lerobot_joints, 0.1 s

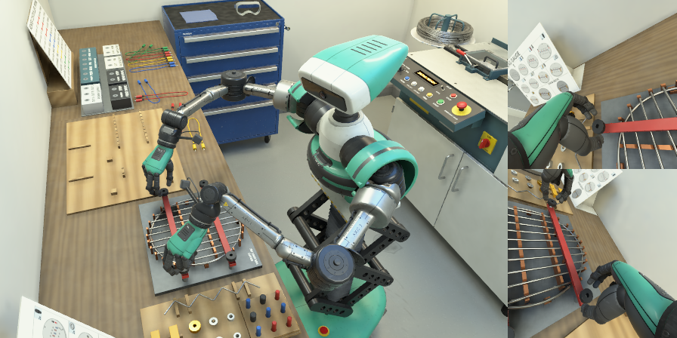R joints 98 50 -84 93 86 -57 5, 598 -147 81, 1 0 -100, 78 63 1, 38, tips 15 21 125, 23 73 126, 7 74 126, -10 40 66, -21 39 59. L joints 78 37 -58 97 38 -97 66, 607 171 83, 0 0 -100, -92 -38 0, 38, tips 15 -20 124, 23 -74 125, 6 -73 126, -10 -41 67, -22 -39 60. Torso joints 215. Base. Camera 689 890 965, -28 -73 -63, -94 35 1
{"right_j1.pos": 97.7, "right_j2.pos": 50.1, "right_j3.pos": -84.0, "right_j4.pos": 93.3, "right_j5.pos": 86.2, "right_j6.pos": -57.5, "right_j7.pos": 4.9, "right_grip.pos": 39, "right_thumb_x.pos": 14.8, "right_thumb_y.pos": 20.5, "right_thumb_z.pos": 124.6, "right_index_x.pos": 23.4, "right_index_y.pos": 73.0, "right_index_z.pos": 125.8, "right_middle_x.pos": 6.8, "right_middle_y.pos": 73.7, "right_middle_z.pos": 125.6, "right_ring_x.pos": -9.7, "right_ring_y.pos": 40.2, "right_ring_z.pos": 65.8, "right_little_x.pos": -21.4, "right_little_y.pos": 39.1, "right_little_z.pos": 59.4, "left_j1.pos": 77.6, "left_j2.pos": 36.6, "left_j3.pos": -57.8, "left_j4.pos": 97.0, "left_j5.pos": 38.3, "left_j6.pos": -97.3, "left_j7.pos": 66.3, "left_grip.pos": 40, "left_thumb_x.pos": 14.7, "left_thumb_y.pos": -20.2, "left_thumb_z.pos": 124.2, "left_index_x.pos": 23.4, "left_index_y.pos": -73.6, "left_index_z.pos": 125.1, "left_middle_x.pos": 6.1, "left_middle_y.pos": -73.4, "left_middle_z.pos": 125.6, "left_ring_x.pos": -9.5, "left_ring_y.pos": -40.5, "left_ring_z.pos": 66.5, "left_little_x.pos": -21.6, "left_little_y.pos": -39.4, "left_little_z.pos": 59.7, "t1.pos": 214.6, "forward.pos": 0.0, "left.pos": 0.0, "turn_left.pos": 0.0}

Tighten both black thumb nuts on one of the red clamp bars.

{"right_j1.pos": 96.6, "right_j2.pos": 50.2, "right_j3.pos": -84.3, "right_j4.pos": 93.4, "right_j5.pos": 85.5, "right_j6.pos": -56.4, "right_j7.pos": 4.9, "right_grip.pos": 40, "right_thumb_x.pos": 14.7, "right_thumb_y.pos": 20.6, "right_thumb_z.pos": 124.6, "right_index_x.pos": 23.4, "right_index_y.pos": 72.9, "right_index_z.pos": 125.9, "right_middle_x.pos": 6.8, "right_middle_y.pos": 74.5, "right_middle_z.pos": 125.6, "right_ring_x.pos": -9.8, "right_ring_y.pos": 40.3, "right_ring_z.pos": 65.7, "right_little_x.pos": -21.2, "right_little_y.pos": 39.1, "right_little_z.pos": 59.5, "left_j1.pos": 76.5, "left_j2.pos": 36.7, "left_j3.pos": -58.2, "left_j4.pos": 97.1, "left_j5.pos": 37.6, "left_j6.pos": -96.4, "left_j7.pos": 66.8, "left_grip.pos": 40, "left_thumb_x.pos": 14.9, "left_thumb_y.pos": -20.2, "left_thumb_z.pos": 124.3, "left_index_x.pos": 23.9, "left_index_y.pos": -73.5, "left_index_z.pos": 125.2, "left_middle_x.pos": 6.9, "left_middle_y.pos": -73.9, "left_middle_z.pos": 125.1, "left_ring_x.pos": -9.5, "left_ring_y.pos": -40.5, "left_ring_z.pos": 66.6, "left_little_x.pos": -21.0, "left_little_y.pos": -39.4, "left_little_z.pos": 59.5, "t1.pos": 214.7, "forward.pos": 0.1, "left.pos": 0.2, "turn_left.pos": 0.0}
